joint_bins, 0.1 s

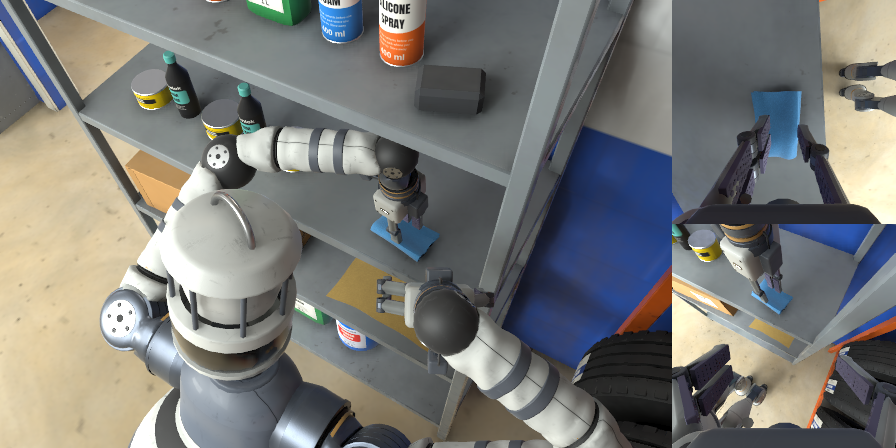R joints 148 62 119 131 -60 -98 53, 285 -177 1081, 51 27 -82, 47 -88 0, 120. L joints 139 1 85 71 -68 -91 -28, 440 -48 962, 13 -2 -99, -98 14 -13, 35. Torso joints 388. Camera -88 -312 1836, 44 35 -82, 53 -84 -7

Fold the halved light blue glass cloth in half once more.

128 128 128 128 128 128 128 255 129 128 128 131 129 129 131 25 128
